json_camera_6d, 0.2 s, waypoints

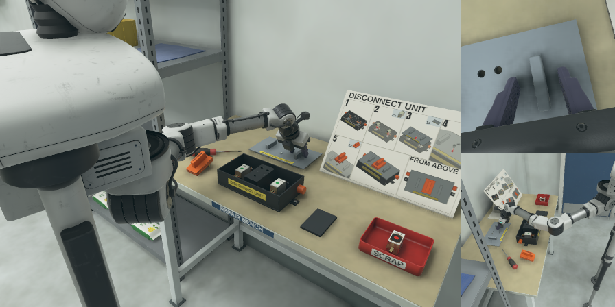R 260 -6 1285, 38 53 76, 76 28 -58, 48. Base. Camera 649, -3 -88 -48
{"arm": {"position": [0.260, -0.006, 1.285], "rotation": [0.518, -0.802, 0.297, 0.764, 0.278, -0.582], "gripper": 0.048}, "base": [0.000, 0.000, 0.000]}

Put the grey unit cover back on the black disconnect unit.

{"arm": {"position": [0.260, -0.006, 1.285], "rotation": [0.526, -0.799, 0.293, 0.758, 0.284, -0.587], "gripper": 0.008}, "base": [0.000, 0.000, 0.000]}
